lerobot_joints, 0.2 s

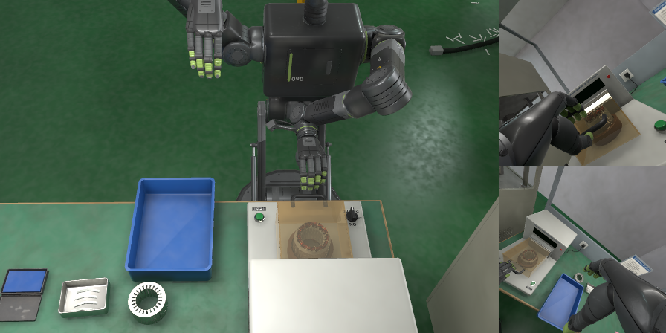R joints 4 138 44 91 127 -87 32, 342 -271 499, 0 0 -100, 100 0 0, 96, tips 15 -12 123, 21 106 124, 4 106 125, -13 107 122, -28 104 102. L joints 111 -11 -129 125 -152 114 -34, 411 -40 106, 74 0 -67, -67 0 -74, 31, tips 16 -25 124, 21 -71 125, 4 -73 125, -12 -72 122, -28 -74 109. Torso joints 305. Camera 1212 -212 1178, -63 1 -78, 1 100 1
{"right_j1.pos": 3.7, "right_j2.pos": 138.1, "right_j3.pos": 44.0, "right_j4.pos": 91.5, "right_j5.pos": 127.4, "right_j6.pos": -87.2, "right_j7.pos": 32.3, "right_grip.pos": 100, "right_thumb_x.pos": 14.9, "right_thumb_y.pos": -11.9, "right_thumb_z.pos": 123.1, "right_index_x.pos": 21.1, "right_index_y.pos": 105.6, "right_index_z.pos": 124.2, "right_middle_x.pos": 3.9, "right_middle_y.pos": 106.2, "right_middle_z.pos": 125.3, "right_ring_x.pos": -12.6, "right_ring_y.pos": 106.7, "right_ring_z.pos": 121.6, "right_little_x.pos": -28.2, "right_little_y.pos": 104.3, "right_little_z.pos": 102.2, "left_j1.pos": 110.9, "left_j2.pos": -11.1, "left_j3.pos": -129.0, "left_j4.pos": 124.8, "left_j5.pos": -151.8, "left_j6.pos": 114.4, "left_j7.pos": -34.3, "left_grip.pos": 33, "left_thumb_x.pos": 15.6, "left_thumb_y.pos": -25.4, "left_thumb_z.pos": 123.7, "left_index_x.pos": 20.8, "left_index_y.pos": -71.1, "left_index_z.pos": 125.1, "left_middle_x.pos": 4.2, "left_middle_y.pos": -72.5, "left_middle_z.pos": 125.1, "left_ring_x.pos": -12.3, "left_ring_y.pos": -71.9, "left_ring_z.pos": 121.5, "left_little_x.pos": -27.9, "left_little_y.pos": -74.5, "left_little_z.pos": 108.8, "t1.pos": 304.7}

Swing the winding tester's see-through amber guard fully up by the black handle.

{"right_j1.pos": 3.7, "right_j2.pos": 137.8, "right_j3.pos": 43.9, "right_j4.pos": 91.9, "right_j5.pos": 127.3, "right_j6.pos": -86.9, "right_j7.pos": 32.5, "right_grip.pos": 100, "right_thumb_x.pos": 14.9, "right_thumb_y.pos": -11.9, "right_thumb_z.pos": 123.1, "right_index_x.pos": 21.1, "right_index_y.pos": 105.6, "right_index_z.pos": 124.2, "right_middle_x.pos": 3.9, "right_middle_y.pos": 106.2, "right_middle_z.pos": 125.3, "right_ring_x.pos": -12.6, "right_ring_y.pos": 106.7, "right_ring_z.pos": 121.6, "right_little_x.pos": -28.2, "right_little_y.pos": 104.3, "right_little_z.pos": 102.2, "left_j1.pos": 106.3, "left_j2.pos": -9.0, "left_j3.pos": -130.4, "left_j4.pos": 121.7, "left_j5.pos": -157.4, "left_j6.pos": 113.6, "left_j7.pos": -37.2, "left_grip.pos": 31, "left_thumb_x.pos": 14.6, "left_thumb_y.pos": -22.4, "left_thumb_z.pos": 124.7, "left_index_x.pos": 20.8, "left_index_y.pos": -72.1, "left_index_z.pos": 125.1, "left_middle_x.pos": 4.2, "left_middle_y.pos": -70.8, "left_middle_z.pos": 124.9, "left_ring_x.pos": -12.3, "left_ring_y.pos": -71.6, "left_ring_z.pos": 121.6, "left_little_x.pos": -27.8, "left_little_y.pos": -75.1, "left_little_z.pos": 108.8, "t1.pos": 306.9}
